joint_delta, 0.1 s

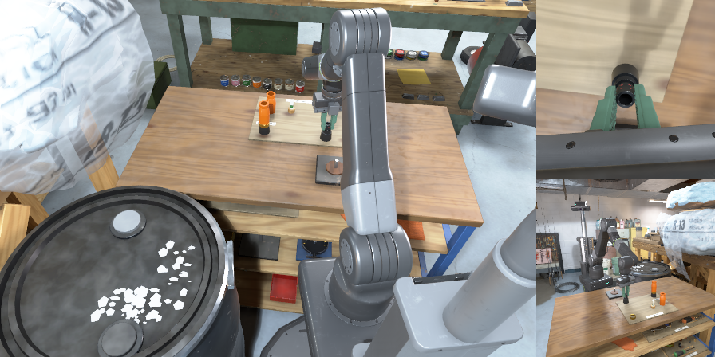R joints -3 48 74 0 58 3, 631 -39 916, 0 -1 -100, 0 -100 1, 19. Torso joints 468. Base. Camera -325 259 1725, 67 -7 -74, -10 -99 0

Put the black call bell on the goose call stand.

R499490497500513501481 B500500500
